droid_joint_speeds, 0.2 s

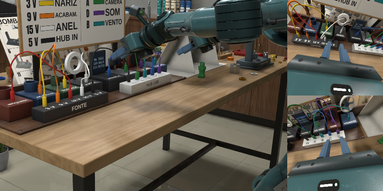R joints 99 14 -112 116 -148 88 114, 497 -8 150, 86 0 -52, 0 -100 0, 31. L joints 95 91 -104 126 -144 38 59, 496 374 182, 86 -5 -50, -6 -100 -1, 26. Torso joints 355. Base. Camera -236 1257 385, 56 -78 -27, -81 -59 3

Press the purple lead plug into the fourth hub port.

[0.02, -0.01, 0.05, 0.09, 0.05, 0.10, 0.02, 0.72, 0.00, 0.00, 0.00, 0.00, 0.00, 0.00, 0.00, 0.76, 0.001, 0.000, 0.000, 0.00]
